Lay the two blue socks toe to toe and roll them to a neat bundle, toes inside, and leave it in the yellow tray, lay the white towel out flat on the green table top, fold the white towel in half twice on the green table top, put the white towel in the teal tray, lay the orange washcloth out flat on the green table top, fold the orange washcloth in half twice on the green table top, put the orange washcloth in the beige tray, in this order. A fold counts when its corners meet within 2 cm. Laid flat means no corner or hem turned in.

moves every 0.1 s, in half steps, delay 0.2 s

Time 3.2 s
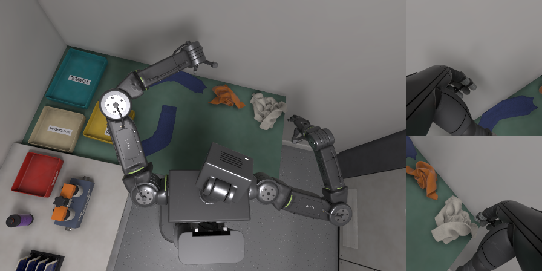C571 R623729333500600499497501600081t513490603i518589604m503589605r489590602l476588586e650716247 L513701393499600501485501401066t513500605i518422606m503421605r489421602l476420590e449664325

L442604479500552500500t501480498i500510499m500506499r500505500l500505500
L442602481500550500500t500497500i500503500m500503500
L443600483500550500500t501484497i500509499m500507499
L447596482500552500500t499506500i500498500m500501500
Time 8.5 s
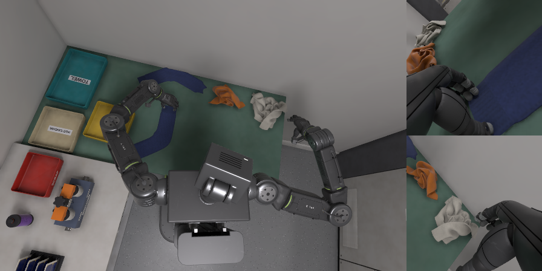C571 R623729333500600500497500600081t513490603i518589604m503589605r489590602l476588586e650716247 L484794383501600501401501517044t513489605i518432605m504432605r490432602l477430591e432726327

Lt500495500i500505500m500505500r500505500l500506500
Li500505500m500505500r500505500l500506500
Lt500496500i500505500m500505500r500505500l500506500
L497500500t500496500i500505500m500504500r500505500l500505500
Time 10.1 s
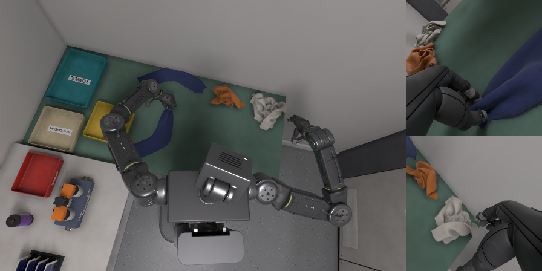C571 R623729333500600499497500600081t513490603i518589604m503589605r489590602l476588586e650716247 L484794383501600500401501517005t513471605i518455606m504453605r489457603l477455591e432726327

Lt500493499i500506498m500505500
L497490497500500497500t500497499m500506500
L498470494499498493500t500488496i499507497m500503498
L498448491499496490500t503470487i498515493m500507495e475476492
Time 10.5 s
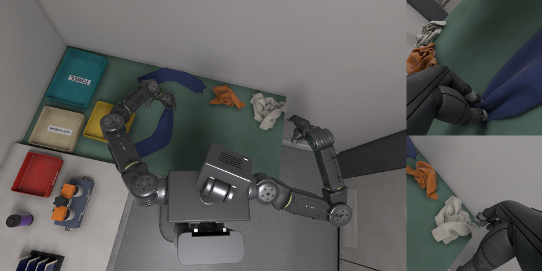C571 R623729333500600500497500600081t513490603i518589604m503589605r489590602l476588586e650716247 L484794383501600501401500517001t513471606i518458605m504457606r489462603l476460592e432726327

L499432490498496489500t506456475i497521488m501510493
L499428490498496489500t507453469i497525485m501511493
L502428490498496489500
L501428492497496487500
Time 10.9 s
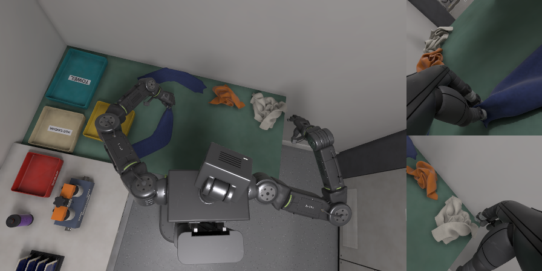C571 R623729333500600499497501600081t513490603i518589604m503589605r489590602l476588586e650716247 L484786382505600500401505515000t513469605i517458606m503460604r489462603l477460591e428723325

L501430492498494486500
L499442493498496489500
L499462493
L499480496i496527484
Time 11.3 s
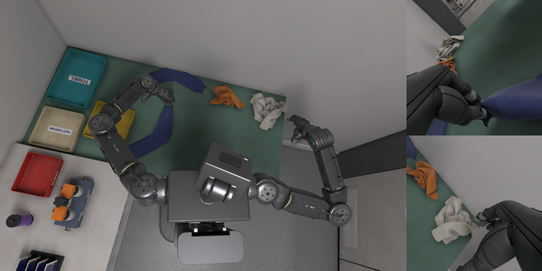C571 R623729333500600499497501600081t513490603i518589604m503589605r489590602l476588586e650716247 L485775381512599499401512512000t513469605i518457606m504459605r489462603l477460591e424720323

hold
hold
hold
L500468487503496497500e481480487
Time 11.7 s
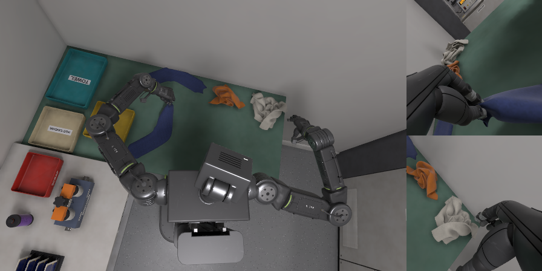C571 R623729333500600499497501600081t513490603i518589604m503589605r489590602l476588586e650716247 L485772380514599499402514512000t514469605i518457606m504459605r489462603l477460591e422718322

L498436476509492495500
L500414466510488494500
L504406462512488492500
L509404461512488492500
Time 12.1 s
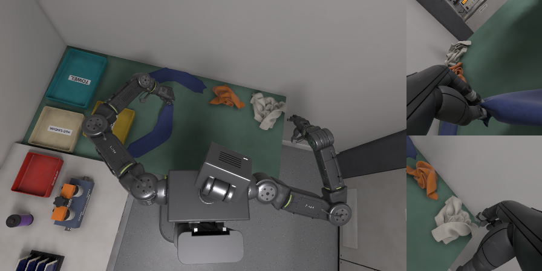C571 R623729333500600499497501600081t513490603i518589604m503589605r489590602l476588586e650716247 L485766379516599502402515509000t514469605i518457606m504459605r489462603l477460591e420716321

L510404460512488492500e459460456
L513402463512488492500
L516404463512488492500
L518406463511488491500
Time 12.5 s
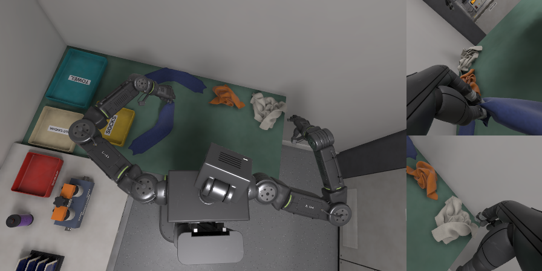C571 R623729333500600499497501600081t513490603i518589604m503589605r489590602l476588586e650716247 L486751373519598510402519504000t513469605i518457606m504459605r489462603l477460591e412710314

L520408465511488491500
L523410465513488491500
L524412464512486492500e485464473
L527412464513484494500
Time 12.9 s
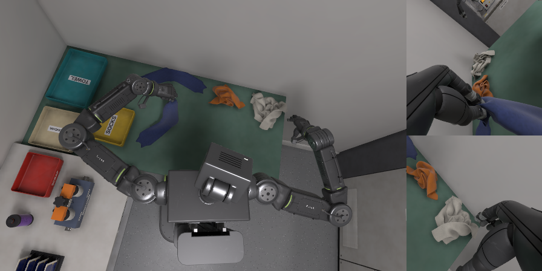C571 R623729333500600499497501600081t513490603i518589604m503589605r489590602l476588586e650715247 L489736368522596518403523498000t513469605i518457606m504459605r489462603l477460591e408705308

L531412463513482494500
L538406462513480494500
L546400461513480494500
L553398460516478494500
